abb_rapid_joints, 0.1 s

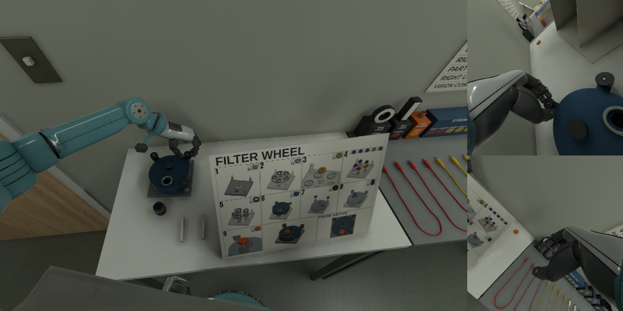R joints 39 57 5 99 71 -98 -11, 468 -438 343, 0 0 -100, 92 39 0, 34, tips 15 22 125, 24 72 125, 6 71 125. L joints 55 45 -65 74 91 -50 -47, 526 247 68, 0 1 -100, -49 87 1, 23, tips 15 -28 124, 24 -67 125, 6 -67 125. Torso joints 372. Base. Head 10 52. Camera 121 14 621, 60 11 -79, 18 -98 0
T_ROB_R: MoveAbsJ [39.4,56.6,5.2,99.4,71.1,-97.9,-11.3], vmax, fine, tool0;
T_ROB_R: g_MoveTo 34.5;
T_ROB_R: Set_thumb [15.2,22.0,124.6];
T_ROB_R: Set_index [24.2,71.7,125.5];
T_ROB_R: Set_middle [6.1,71.2,125.2];
T_ROB_L: MoveAbsJ [54.7,45.1,-64.8,74.3,90.9,-50.3,-46.8], vmax, fine, tool0;
T_ROB_L: g_MoveTo 23.4;
T_ROB_L: Set_thumb [15.0,-28.2,124.5];
T_ROB_L: Set_index [24.1,-66.6,125.4];
T_ROB_L: Set_middle [6.1,-66.5,125.0];
Set_torso [372.4];
Set_base [0.0,0.0,0.0];
Set_head [10.3,52.1];

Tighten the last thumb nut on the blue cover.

T_ROB_R: Set_thumb [15.4,22.1,124.3];
T_ROB_R: Set_index [23.8,71.6,125.2];
T_ROB_R: Set_middle [6.2,71.0,125.2];
T_ROB_L: MoveAbsJ [50.6,48.5,-64.0,85.5,69.3,-42.9,-10.4], vmax, fine, tool0;
T_ROB_L: g_MoveTo 25.5;
T_ROB_L: Set_thumb [15.9,-26.6,124.5];
T_ROB_L: Set_index [24.0,-67.8,125.3];
T_ROB_L: Set_middle [6.1,-66.7,124.9];
Set_base [0.2,-0.1,0.0];
